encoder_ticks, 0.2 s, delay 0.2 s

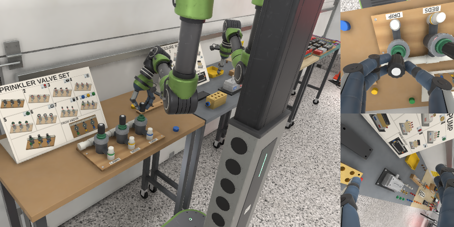R joints 41 -10 125 0 -110 0, 388 -486 261, 53 -46 -71, 53 -47 71, 126, tips 0 -75 146, 12 74 147, -12 74 147. L joints -33 -6 105 -40 -111 -81, 382 99 153, -1 0 -100, 23 97 -1, 21, tips 0 19 145, 12 -19 146, -12 -19 146. Torso joints 843. Camera -433 893 792, 55 -67 -50, -73 -67 11
2512,1933,3472,2050,795,2051,126,0,-75,146,12,74,147,-12,74,147,1667,1983,3244,1598,791,1130,21,0,19,145,12,-19,146,-12,-19,146,843

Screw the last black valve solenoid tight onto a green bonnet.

2512,1933,3472,2050,795,2051,126,0,-75,146,12,74,147,-12,74,147,1671,1982,3246,1596,783,1136,6,0,13,143,12,-13,144,-12,-13,145,843
